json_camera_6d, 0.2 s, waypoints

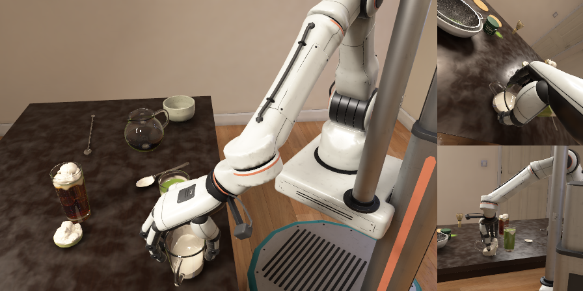R -73 227 768, 1 76 65, -100 -3 5, 82, tips 22 13 177, 31 115 178, 5 118 179, -19 112 173, -39 110 155. Camera 671, -1 -84 -54
{"arm": {"position": [-0.073, 0.227, 0.768], "rotation": [-0.055, 0.646, -0.762, -0.998, -0.027, 0.049], "gripper": 0.082, "thumb": [0.022, 0.013, 0.177], "index": [0.031, 0.115, 0.178], "middle": [0.005, 0.118, 0.179], "ring": [-0.019, 0.112, 0.173], "little": [-0.039, 0.110, 0.155]}}

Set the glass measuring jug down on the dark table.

{"arm": {"position": [-0.073, 0.227, 0.769], "rotation": [-0.055, 0.646, -0.761, -0.998, -0.026, 0.050], "gripper": 0.106, "thumb": [0.021, 0.000, 0.177], "index": [0.030, 0.131, 0.178], "middle": [0.005, 0.133, 0.178], "ring": [-0.018, 0.131, 0.173], "little": [-0.038, 0.129, 0.154]}}
